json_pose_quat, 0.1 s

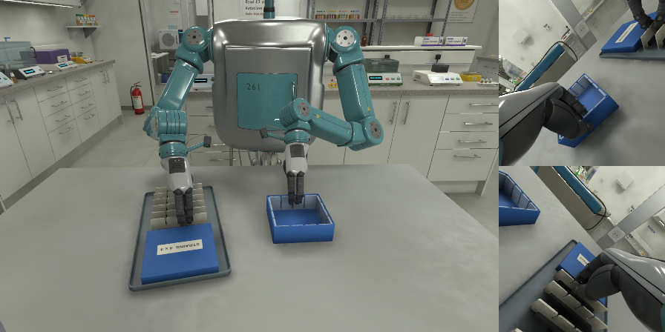R 582 -158 40, 8 3 -100, 94 32 9, 0, tips 15 39 125, 21 54 126, 4 54 126. L 475 88 38, 9 1 -100, -99 -12 -9, 6, tips 15 -35 124, 21 -56 126, 4 -56 126. Base. Camera 1146 47 438, -90 -9 -42, -10 99 0
{"right": {"position": [0.582, -0.158, 0.040], "rotation": [0.026, 0.583, 0.811, 0.035], "gripper": 0.000, "thumb": [0.015, 0.039, 0.125], "index": [0.021, 0.054, 0.126], "middle": [0.004, 0.054, 0.126]}, "left": {"position": [0.475, 0.088, 0.038], "rotation": [0.034, -0.747, 0.663, -0.028], "gripper": 0.006, "thumb": [0.015, -0.035, 0.124], "index": [0.021, -0.056, 0.126], "middle": [0.004, -0.056, 0.126]}, "base": [0.000, 0.000, 0.000]}

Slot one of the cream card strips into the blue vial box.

{"right": {"position": [0.582, -0.158, 0.039], "thumb": [0.016, 0.045, 0.122], "index": [0.021, 0.051, 0.124], "middle": [0.004, 0.054, 0.124]}, "left": {"gripper": 0.012, "thumb": [0.015, -0.029, 0.124], "index": [0.021, -0.062, 0.126], "middle": [0.004, -0.062, 0.125]}}
